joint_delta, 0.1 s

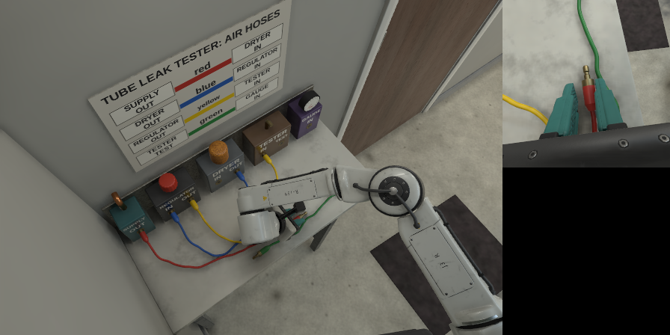R joints 15 101 -124 79 -92 95 149, 837 31 22, 0 -65 -76, -100 0 0, 25. Torso joints 412. Camera 626 328 1041, 37 -25 -90, -58 -82 -1

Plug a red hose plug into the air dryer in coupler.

R499499499499499499501500
